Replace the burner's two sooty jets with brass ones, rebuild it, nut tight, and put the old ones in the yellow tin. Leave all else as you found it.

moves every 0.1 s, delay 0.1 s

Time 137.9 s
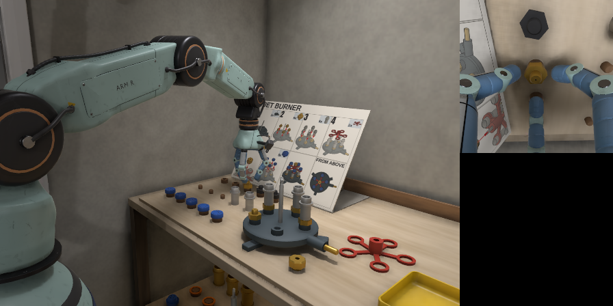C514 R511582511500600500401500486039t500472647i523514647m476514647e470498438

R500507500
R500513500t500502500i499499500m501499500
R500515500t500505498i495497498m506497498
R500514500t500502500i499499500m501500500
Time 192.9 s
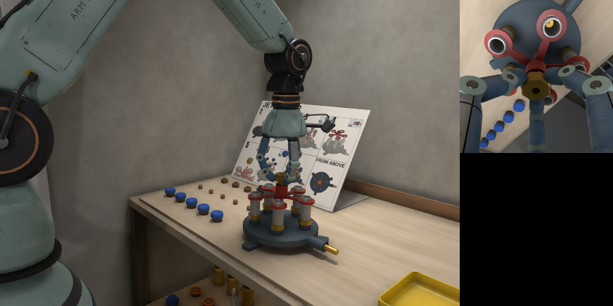C514 R527558434500600500430500428024t500480646i517508646m482511646e467448393

R499500500500487500500t500510496i486496494m515489492
R499500500500473500500t500504499i495499498m505496498
R498500500500461501500t500499500i501500500m500501500
R498500500500452501500t500497500i503501500m498502500
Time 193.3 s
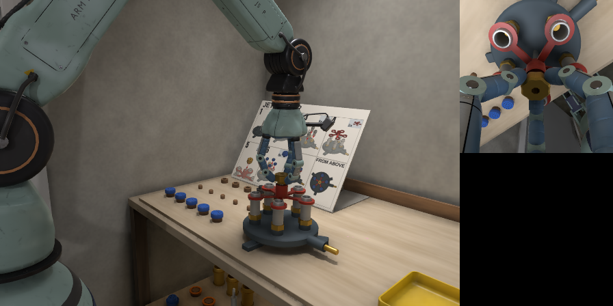C514 R526558435500600500459500409027t500478646i519509646m481511647e467448394

R499501500500448500500t500495500i504503500m496503500
R499500500500447500500i503502500
R500500500500448500500t500499500i503502500
R500500500501450501500t500499500i502502500
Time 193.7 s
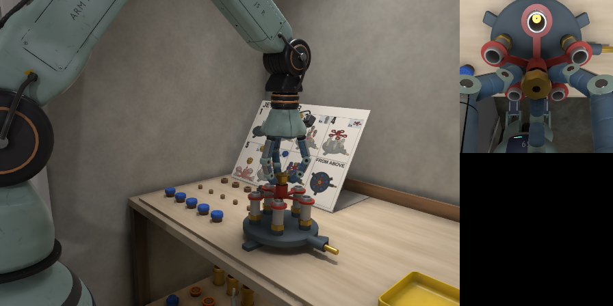C514 R526558435500600500535500406036t500474647i522511646m477514647e467448394

R500500500501449501500m499500500
R500500500500449500500t500499500
R500500500500448500500t500499500
R500500500500449501500i500501500
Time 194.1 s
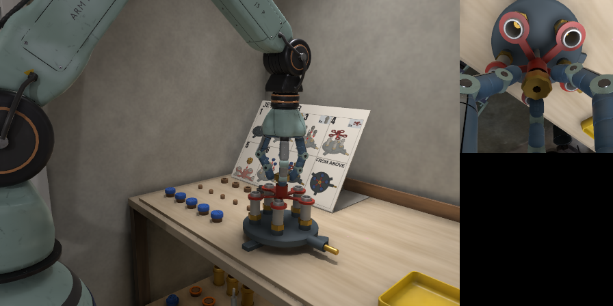C514 R526559435500600500591500458038t500473646i523513646m476514647e467447394

R501500500501449501500
R500500500501449500500
R500500500500449500500
R500500500500449500500
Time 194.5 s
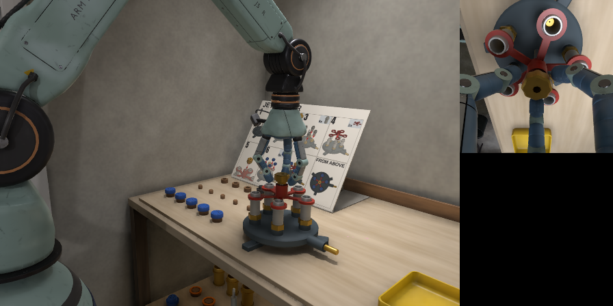C514 R526558434500600500594500534038t500473647i523513646m476514647e467447394

R500500500500449501500
R500500500500449501500
R500500500501449500500
R500500500501449500500
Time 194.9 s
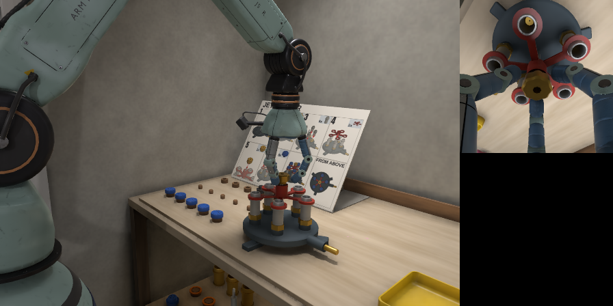C514 R526559435500600500544500590038t500473647i523513646m476514647e467447393

R500500500500449500500
R500500500500449500500
R500500500500448500500
R500500500500448501500
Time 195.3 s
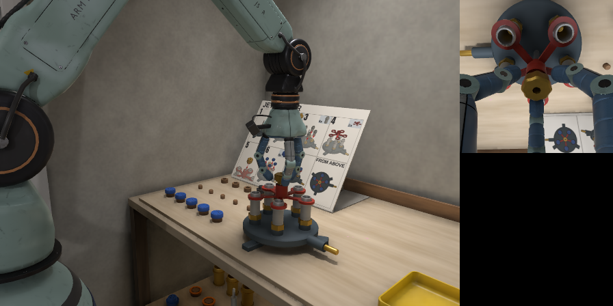C514 R526558434500600500468500595038t500473647i523513646m476514647e467447393

R500500500500450501500
R500500500501450500500
R500500500501449500500
R500500500500448500500
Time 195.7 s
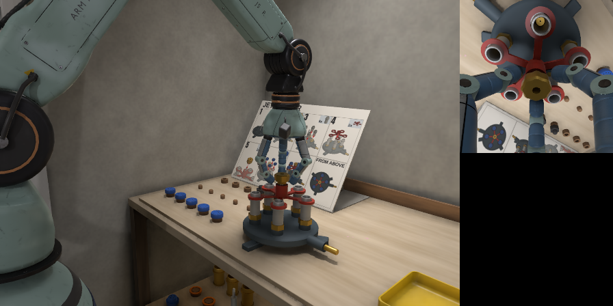C514 R526558434500600500411500545038t500473647i523513646m476514647e467448393

R500500500500449500500
R500500500500451500500t500505500i497498500m505497499
R500500500500459500500
R500500500500470500500t500505500i497498500m505497500
